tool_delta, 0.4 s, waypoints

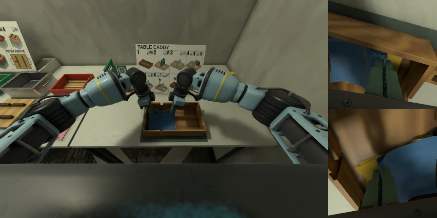R 47 481 360, -24 96 -14, -1 -15 -99, 3. L -67 480 360, 24 96 -14, 1 14 99, 2. Base. Head 0 52. Camera 539, 0 79 62, 100 0 0

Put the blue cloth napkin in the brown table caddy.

R503485516502500499497 L504515515498500501498 B500500500 E500498
